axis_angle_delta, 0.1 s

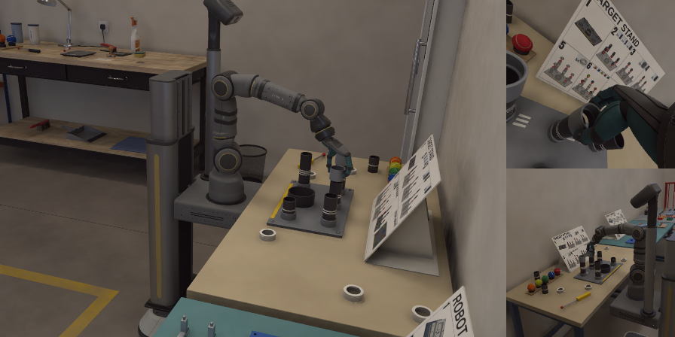R 464 -96 137, 0 3 -100, 94 -34 -1, 41, tips 12 12 104, 18 65 105, 3 65 105. Base. Camera 594 -1607 701, -25 90 -36, 96 28 5

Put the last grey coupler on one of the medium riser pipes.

position: 0.0 0.0 -1.2; rotation: -0.46 -0.83 -0.32 0.1; gripper: 2.6; thumb: 0.2 1.7 -0.3; index: 0.0 -1.1 -0.2; middle: 0.1 -0.7 -0.2
